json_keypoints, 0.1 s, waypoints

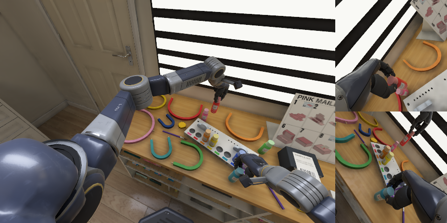R 403 -169 103, 0 0 -100, 92 38 0, 19, tips 14 29 124, 24 64 125, 6 63 125, -10 43 56, -22 42 51. L 694 -8 213, -1 0 -100, -91 42 1, 20, tips 15 -29 124, 23 -63 125, 5 -64 125, -10 -43 56, -22 -42 51. Base. Camera 108 31 657, 64 28 -72, 40 -92 0
{"right": {"points": [403.1, -168.4, 222.8, 384.7, -176.2, 102.8, 421.2, -161.2, 102.7], "thumb": [14.5, 28.8, 123.8], "index": [24.4, 63.7, 125.4], "middle": [5.7, 62.7, 124.6], "ring": [-10.5, 43.0, 55.8], "little": [-21.9, 42.0, 51.1]}, "left": {"points": [695.1, -7.8, 332.9, 676.3, 0.1, 213.0, 712.2, -16.4, 212.8], "thumb": [15.0, -28.9, 123.5], "index": [23.4, -62.9, 125.3], "middle": [5.3, -63.8, 124.9], "ring": [-9.8, -43.4, 55.7], "little": [-22.0, -41.9, 51.1]}, "base": [0.0, 0.0, 0.000]}

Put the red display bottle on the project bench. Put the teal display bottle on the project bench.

{"right": {"points": [403.1, -168.4, 215.2, 383.9, -176.1, 95.2, 422.3, -161.0, 95.2], "thumb": [14.4, 26.9, 123.9], "index": [24.2, 65.4, 125.4], "middle": [5.7, 64.2, 124.5], "ring": [-10.6, 42.7, 55.9], "little": [-21.3, 41.2, 51.4]}, "left": {"points": [694.6, -8.1, 262.9, 683.2, -2.9, 143.0, 705.4, -13.4, 142.9], "thumb": [16.2, -50.2, 116.4], "index": [21.7, -52.8, 122.0], "middle": [5.3, -53.0, 120.2], "ring": [-9.9, -43.0, 55.7], "little": [-21.3, -41.0, 51.8]}, "base": [0.5, 0.0, 0.000]}
